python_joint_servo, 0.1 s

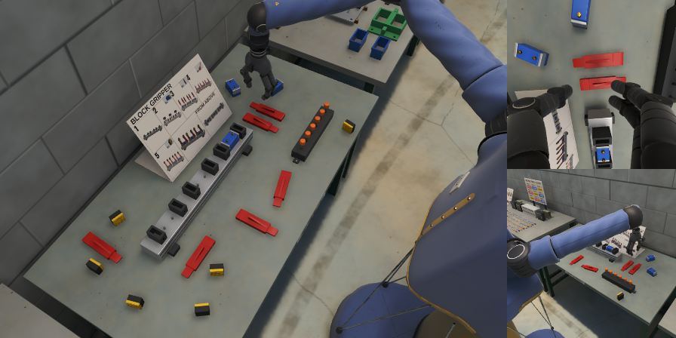R joints 106 33 -125 75 -69 19 -40, 926 -352 164, 0 0 -100, -99 16 0, 66, tips 0 -45 177, 15 43 178, -15 43 178. Torso joints 730. Base. Camera 320 739 1379, 29 -50 -82, -87 -50 0
arm.servo_j([1.858, 0.579, -2.174, 1.301, -1.207, 0.339, -0.701])
arm.gripper.move(0.066)
arm.move_thumb(0.000, -0.045, 0.177)
arm.move_index(0.015, 0.043, 0.178)
arm.move_middle(-0.015, 0.043, 0.178)
torso.move(0.730)
base.move(0.000, 0.000, 0.000)

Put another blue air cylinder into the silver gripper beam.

arm.servo_j([1.860, 0.622, -2.204, 1.245, -1.205, 0.360, -0.758])
arm.move_index(0.015, 0.044, 0.178)
arm.move_middle(-0.015, 0.044, 0.178)
